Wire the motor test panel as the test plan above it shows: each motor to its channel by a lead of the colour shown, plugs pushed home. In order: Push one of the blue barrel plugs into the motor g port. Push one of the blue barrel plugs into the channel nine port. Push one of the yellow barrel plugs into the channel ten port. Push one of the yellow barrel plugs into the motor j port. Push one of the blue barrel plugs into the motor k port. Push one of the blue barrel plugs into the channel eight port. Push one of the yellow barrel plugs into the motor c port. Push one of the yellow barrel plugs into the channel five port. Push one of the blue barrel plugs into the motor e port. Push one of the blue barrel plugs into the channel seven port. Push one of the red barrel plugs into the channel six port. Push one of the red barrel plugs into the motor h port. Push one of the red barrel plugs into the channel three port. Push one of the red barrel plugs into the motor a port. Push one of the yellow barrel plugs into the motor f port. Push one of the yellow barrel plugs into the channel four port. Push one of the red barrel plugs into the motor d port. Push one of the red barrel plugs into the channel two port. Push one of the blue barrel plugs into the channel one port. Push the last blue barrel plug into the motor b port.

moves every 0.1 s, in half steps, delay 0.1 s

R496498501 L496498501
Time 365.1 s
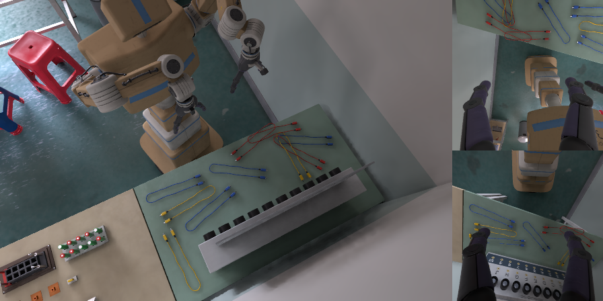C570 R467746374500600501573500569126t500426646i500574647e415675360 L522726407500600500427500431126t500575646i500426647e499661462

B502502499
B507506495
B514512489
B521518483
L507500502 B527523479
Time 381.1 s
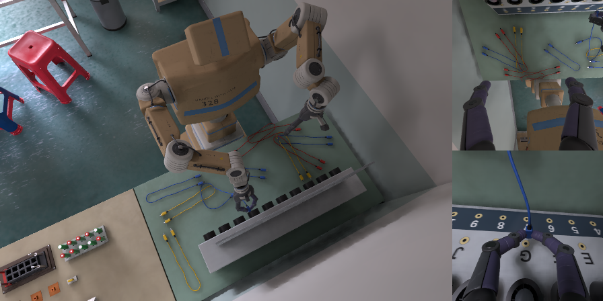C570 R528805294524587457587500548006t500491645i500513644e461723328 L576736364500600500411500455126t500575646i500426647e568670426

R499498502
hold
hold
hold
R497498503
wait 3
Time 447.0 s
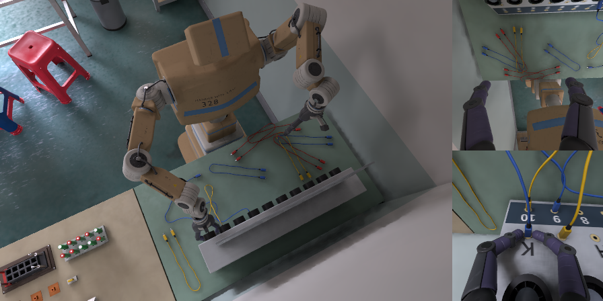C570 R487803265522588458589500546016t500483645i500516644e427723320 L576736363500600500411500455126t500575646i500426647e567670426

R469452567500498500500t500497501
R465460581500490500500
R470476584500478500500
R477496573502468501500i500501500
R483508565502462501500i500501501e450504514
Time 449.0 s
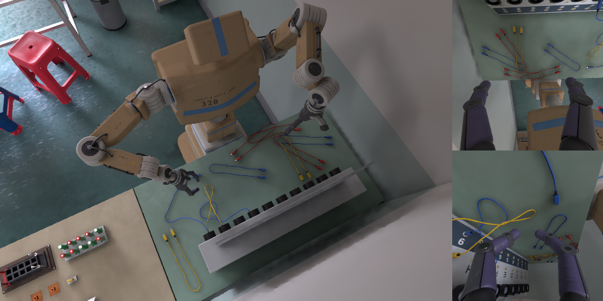C570 R470809325549587505489500599024t500479646i500520647e385729335 L576736363500600500411500455126t500575646i500426647e568670426

R488520553500462500500
R489522555500462500500
R491524555500462500500
R492532544500470500500
R497542526500482500500
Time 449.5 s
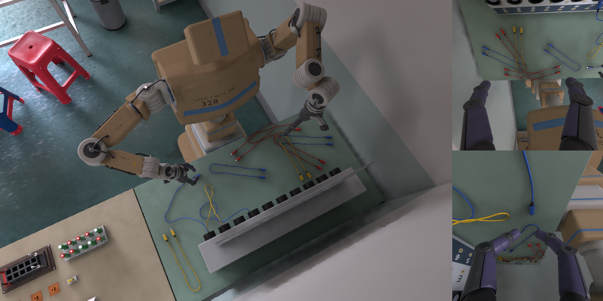C570 R467815337545587520459500591024t500479646i500520647e385731334 L576736364500600500411500455126t500575646i500426647e568670426

R499536511500492500500
hold
R501500502
hold
hold
R502510501500502500500
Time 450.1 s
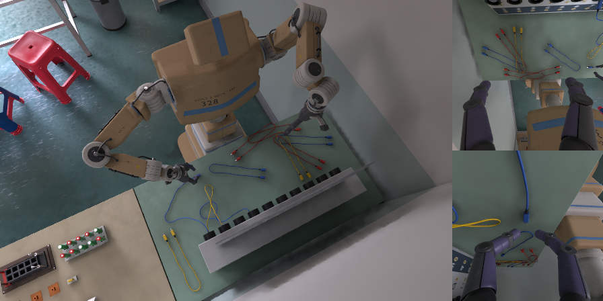C570 R466821339544587523454500589024t500479646i500520647e387734333 L576736364500600500411500455126t500575646i500426647e568670426

R505524503
R507534502500504500500
R507536502
R505532503498504501500
R501526502498504501500
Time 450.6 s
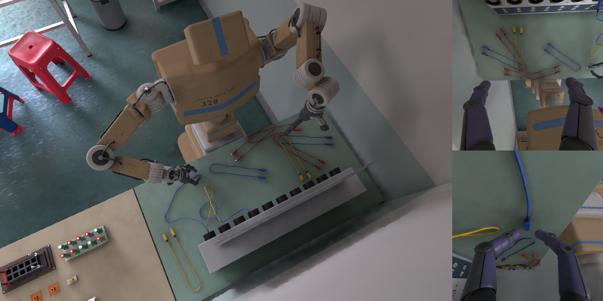C570 R467828339545587522456499590024t500479646i500520647e389737331 L576736363500600500411500455126t500575646i500426647e568670426

R501512502
hold
R501500502
Ri500501500
Rt500505500i500495500
hold
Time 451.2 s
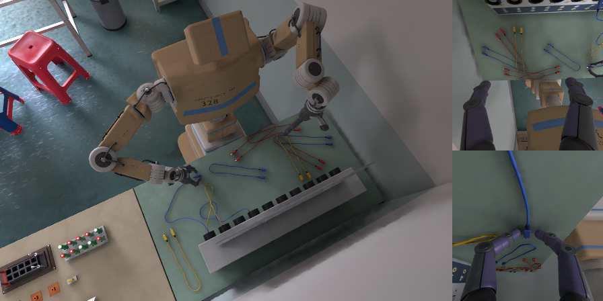C570 R468831339545587521458500591024t500480646i500520647e390739331 L576736364500600500411500455126t500575646i500426647e568670426

hold
Rt500505500i500494500
Rt500505500
Rt500505500i500494500
R501500502t500505500i500494500
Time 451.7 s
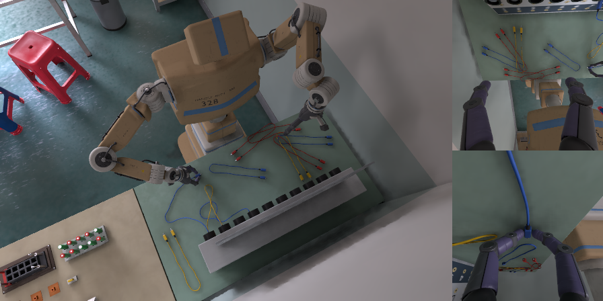C570 R468831339545587521458500591012t500486646i500515647e390739331 L576736364500600500411500455126t500575646i500426647e568670426

Rt500505500i500494500
R501498502t500506497i500491496
Rt500516491i500476487
R502494499t500525485i500463476
R500480500t500521489i500469482
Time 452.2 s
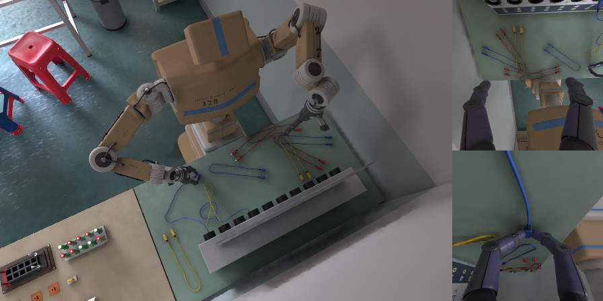C570 R467831339545587521458500591006t500489645i500512646e390739331 L576736363500600500411500455126t500575646i500426647e568670426

R499464502t500514494i500478489
R497450505t500511495i500481491
R499442504
R501450502t500513494i500479490
R502464501t500516492i500475487
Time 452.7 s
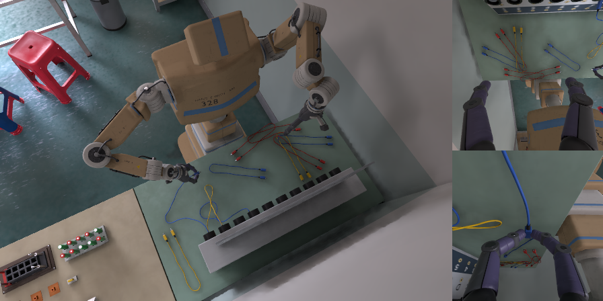C570 R467821339545587520458500591006t500489646i500512646e387735333 L576736364500600500411500455126t500575646i500426647e568670426

R502480501t500515492i500477488
Rt500512494i500481491
Rt500512495
hold
Rt500510497i500491497
